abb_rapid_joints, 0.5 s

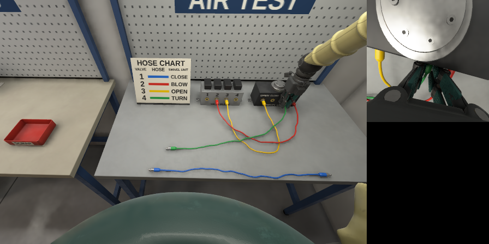R joints 130 26 -6 89 -19 -37 -9, 772 -516 910, 1 0 -100, 0 -100 0, 15. Torso joints 679. Base. Camera 128 0 1523, 63 1 -77, 2 -100 0
MoveAbsJ [129.9,25.9,-5.9,89.4,-19.0,-37.5,-8.6], vmax, fine, tool0;
g_MoveTo 14.7;
Set_torso [679.3];
Set_base [0.0,0.0,0.0];

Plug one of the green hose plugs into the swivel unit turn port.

MoveAbsJ [129.3,25.6,-5.6,88.6,-18.8,-38.5,-8.7], vmax, fine, tool0;
g_MoveTo 34.9;
Set_base [-0.2,0.0,-0.1];
